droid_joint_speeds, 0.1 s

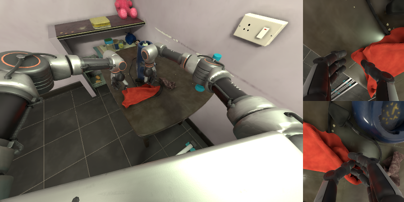R joints 76 16 -78 50 -105 87 -92, 687 -125 57, 0 0 -100, 58 -82 0, 0, tips 0 -6 145, 23 -4 144, 0 10 150, -23 -4 144. L joints 93 9 -117 69 103 -67 117, 693 89 45, 1 0 -100, -50 -87 0, 36, tips 0 28 145, 23 -26 147, 0 -26 147, -23 -26 147. Torso joints 595. Base. Head -12 53. Camera 122 -16 596, 58 -13 -80, -21 -98 0

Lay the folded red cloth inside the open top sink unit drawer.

[0.00, 0.00, 0.00, 0.00, 0.00, 0.00, 0.00, 1.00, 0.000, 0.000, 0.000, 0.000, 0.000, 0.000, 0.000, 0.000, 0.000, 0.000, 0.000, 0.000, 0.08, 0.08, 0.04, 0.08, 0.02, -0.07, -0.01, 0.71, 0.000, 0.000, 0.000, 0.000, 0.000, 0.000, 0.000, 0.000, 0.000, 0.000, 0.000, 0.000, 0.000, 0.000, 0.000, 0.00, 0.00, 0.00]
